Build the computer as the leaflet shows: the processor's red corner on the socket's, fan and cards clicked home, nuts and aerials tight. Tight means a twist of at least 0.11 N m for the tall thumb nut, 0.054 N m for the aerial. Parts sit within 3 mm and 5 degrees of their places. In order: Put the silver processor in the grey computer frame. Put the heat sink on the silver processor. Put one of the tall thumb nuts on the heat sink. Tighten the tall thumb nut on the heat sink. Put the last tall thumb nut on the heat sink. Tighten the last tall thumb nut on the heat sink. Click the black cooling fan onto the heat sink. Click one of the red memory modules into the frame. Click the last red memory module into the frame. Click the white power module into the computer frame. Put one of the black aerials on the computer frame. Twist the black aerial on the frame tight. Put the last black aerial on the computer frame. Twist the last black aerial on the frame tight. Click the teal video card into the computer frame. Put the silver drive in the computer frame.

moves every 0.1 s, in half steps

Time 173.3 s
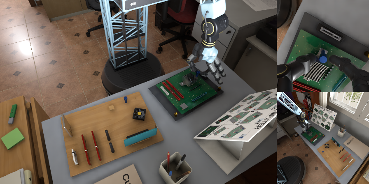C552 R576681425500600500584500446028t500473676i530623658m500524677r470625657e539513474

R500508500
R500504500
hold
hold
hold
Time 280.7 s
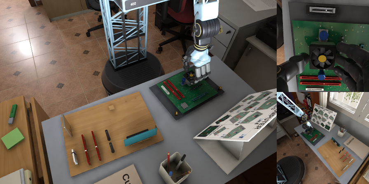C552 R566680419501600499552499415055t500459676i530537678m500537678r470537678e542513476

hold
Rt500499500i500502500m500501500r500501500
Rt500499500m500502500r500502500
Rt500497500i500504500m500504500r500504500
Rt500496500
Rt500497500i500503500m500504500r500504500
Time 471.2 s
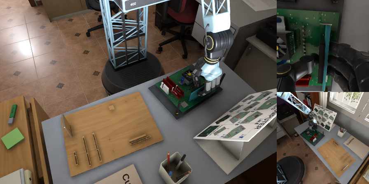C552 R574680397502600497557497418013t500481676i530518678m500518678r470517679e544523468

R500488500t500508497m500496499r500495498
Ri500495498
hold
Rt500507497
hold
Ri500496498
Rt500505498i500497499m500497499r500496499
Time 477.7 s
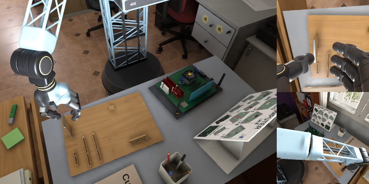C552 R422660348501600501594499533036t500469676i530529678m500528678r470529678e447539448

R460554487498490502500
R484572494
R498564498
R502544500
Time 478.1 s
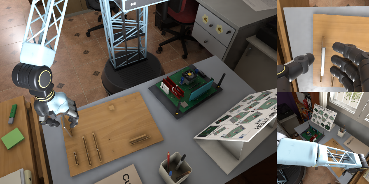C552 R417673346500600500593500538036t500469676i530529678m500528678r470529678e443548444

R502532500
R502530500
R502526500
R500518500
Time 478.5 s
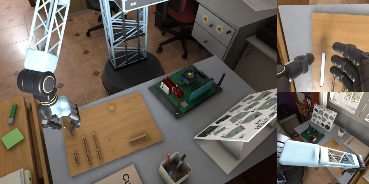C552 R417679346500600500593500538036t500469676i530529678m500528678r470529678e443552443

R500508502
hold
hold
hold
R500500498t500503500i500496500m500497500r500497500
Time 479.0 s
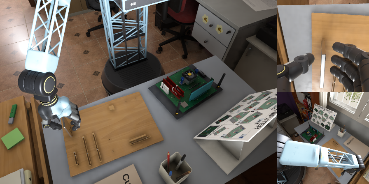C552 R417680346500600500593500538036t500469676i530529678m500528678r470529678e443552443

Rt500505500i500495500m500495500r500495500
Ri500495500
Rt500505500i500495500m500495500r500495500
Rt500505500i500495500m500495500r500495500
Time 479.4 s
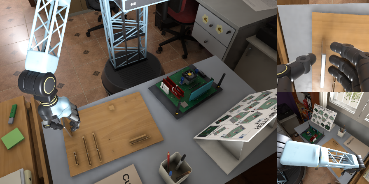C552 R417680346500600500593500538026t500474676i530523678m500523678r470524678e443552442

Ri500495500m500495500r500495500
Rt500504500i500495500m500495500r500495500
Rt500504500i500495500m500495500r500495500
Rt500504500i500495500m500495500r500495500
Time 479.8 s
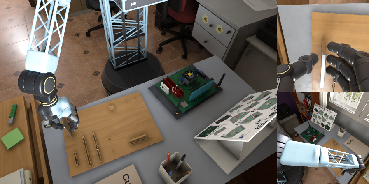C552 R417680346500600500593500538015t500479676i530517678m500517678r470518678e443552442

Rt500504500i500495500m500495500r500495500
Rt500504500i500494500m500495500r500495500
Rt500504500i500494500m500495500r500495500
Rt500504500i500494500m500495500r500495500
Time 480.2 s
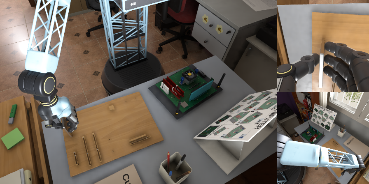C552 R417680346500600500593500538005t500483676i530511679m500512678r470512678e443552442

Rt500499500i500499500m500498500r500495500
Rt500508496i500495497m500496498r500496498
Rt500518492i500491495m500492496r500493496
Rt500525487i500487494m500489494r500490494
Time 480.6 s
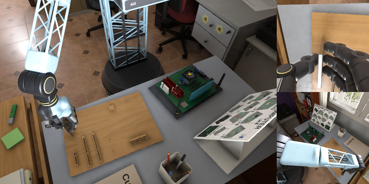C552 R417680346500600500593500538002t500484675i530509678m500509678r470510678e443552442

Rt500524489m500489495r500489495
hold
Rt500522489
Rm500488495r500488495
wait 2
R500496500
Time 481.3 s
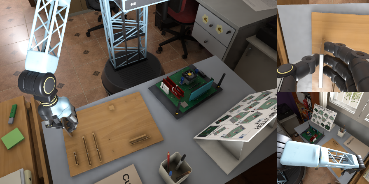C552 R417680346500600500593500537001t500485675i530509678m500510677r470510678e443552442

R500492500
R500486498
R500482498
R498474498
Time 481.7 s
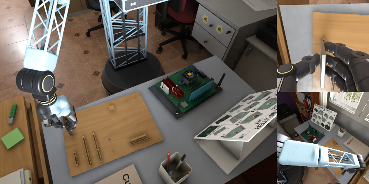C552 R417677345500600500593500538001t500485675i530509678m500510678r470510678e443551443

R500468502
R508466506
R522468513
R543460523
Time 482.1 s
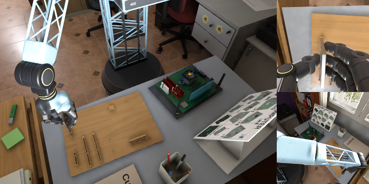C552 R419671347500600500593500537001t500485675i530509678m500510678r470510678e444546445

R563454535
R583460544502498500500
R595478550502496500500
R601492554
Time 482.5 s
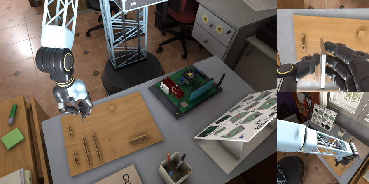C552 R437664356500600500592501539001t500485675i530509678m500510678r470510678e452532450

R603494556502496500500
R603492558502496498500
R603492558502496498500e553448525
R601492558500496500500
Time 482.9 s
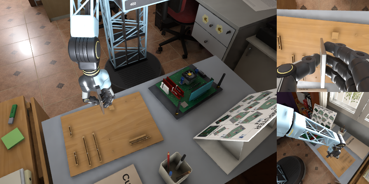C552 R457663367500600500591500541001t500485675i530509678m500510678r470510678e462521455

R601490558500496500500
R599492556502496500500
R599492556502496498500
R601492556502496498500
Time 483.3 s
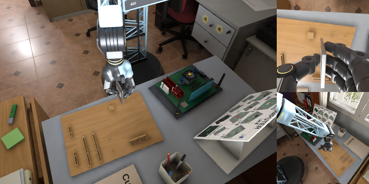C552 R478662379500600500590500544001t500485675i530509678m500510678r470510678e473512461

R601490556500496500500
R601490558502494500500
R603492558
R601492558502496500500
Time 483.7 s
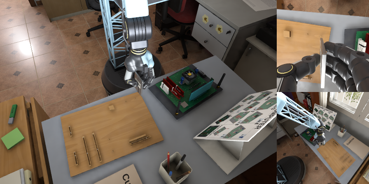C552 R497660389500600500589500547001t500485675i530509678m500510678r470510678e483506466

R603494558500496500500
R605498558500496498500
R603500560502496498500
R601498556
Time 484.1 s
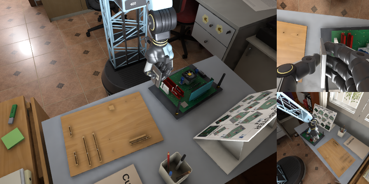C552 R520660402500600500587500549001t500486675i530509678m500510678r470510678e493502471

R603496554502496500500e557488525
R603498554500496498500
R601500556502496498500
R597500556502496498500
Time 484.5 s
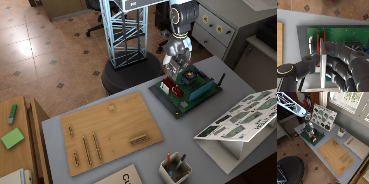C552 R541659413501600501586499551001t500486675i530509678m500510678r470510678e505500475

R597500554
R599500556500496500500
R601500556500496500500
R603500558500496498500
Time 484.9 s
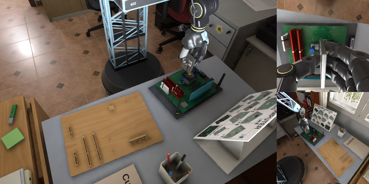C552 R562659424500600501585499553001t500486675i530509678m500510678r470510678e515499479

R601500558500496498500
R599502556500496498500
R593508552502496498500
R571528538
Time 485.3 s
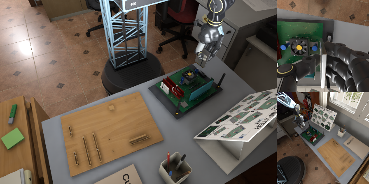C552 R580660434501600501583498555001t500486675i530509678m500510678r470510678e526500482

R543548525500498500500e550526491
R520552512
R506542504
R498530498500500498500
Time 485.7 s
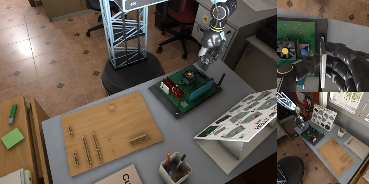C552 R585670437501600501583499556001t500486675i530509678m500510678r470510678e534506480

R498522500
R502514500
R502508500
hold
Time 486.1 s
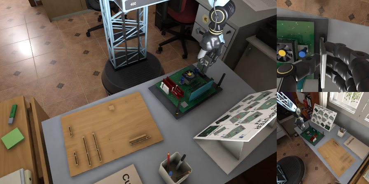C552 R586673437502600501583498556001t500486675i530509678m500510678r470510678e535508478

hold
Rt500521490r500487494
hold
R498500500
R498506500504500496500
R498512498506502490500
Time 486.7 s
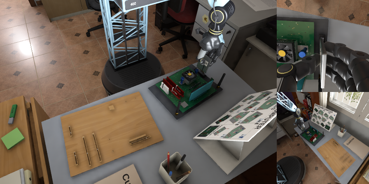C552 R586673437502600502583497556001t500486675i530509678m500510678r470510678e534508477

R498512496506502492500
R498510500
R502506502
R500504500
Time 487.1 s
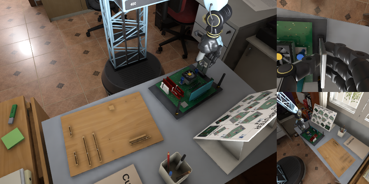C552 R585676437506600504583493556001t500485675i530509678m500510678r470510678e532510473

hold
R500500500
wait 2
R500500500
R500502502
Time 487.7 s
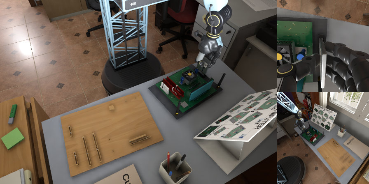C552 R585676437506600504583493555001t500486675i530509678m500510678r470510678e532510473

R500506502
R500508500
R500508500
R500508500
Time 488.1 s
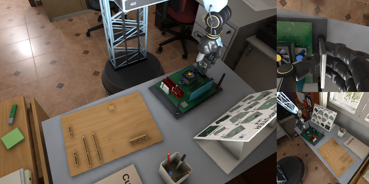C552 R585677437506600504583493555001t500486675i530509678m500510678r470510678e532511472

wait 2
R502510500
R502512500
R502516502
R502520502
R500522502r500488495
R500526502
R502530502
